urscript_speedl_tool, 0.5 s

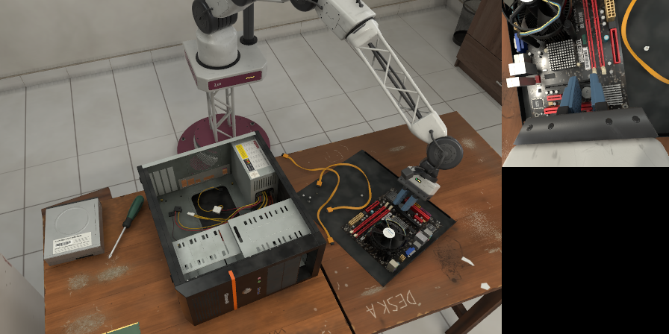R 445 1004 703, -50 77 -40, -63 0 78, 18. Camera 1034, 0 76 64, 100 0 0

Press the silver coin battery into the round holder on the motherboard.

speedl(in_tool([-0.002, 0.000, 0.002, 0.00, 0.00, 0.00]), a=5)
rq_move(165)
